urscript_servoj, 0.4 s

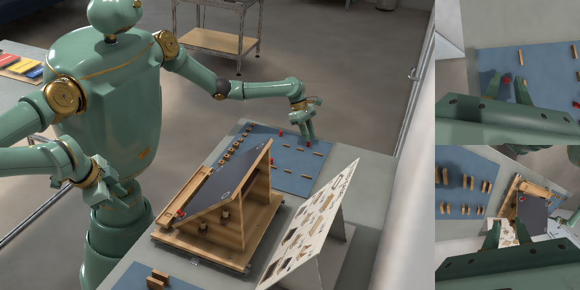R joints 44 90 -24 110 -90 96 -47, 394 -373 315, 20 52 -83, -67 69 27, 32. L joints 32 37 11 63 72 -90 -13, 546 540 43, 49 -12 -86, -23 -97 0, 29. Torso joints 387. Base. Camera 995 -966 1037, -41 71 -56, 86 52 2
servoj([0.7620, 1.5658, -0.4236, 1.9237, -1.5651, 1.6801, -0.8247]) # right
rq_move(181) # right
servoj([0.5531, 0.6425, 0.1926, 1.0934, 1.2486, -1.5636, -0.2226]) # left
rq_move(187) # left
set_torso([0.387])
set_base([0.000, 0.000, 0.0000])

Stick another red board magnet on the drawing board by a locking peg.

servoj([0.7617, 1.5668, -0.4239, 1.9239, -1.5636, 1.6788, -0.8249]) # right
servoj([0.5523, 0.6338, 0.1887, 1.0628, 1.2328, -1.5267, -0.2551]) # left
set_base([0.000, 0.000, -0.0001])
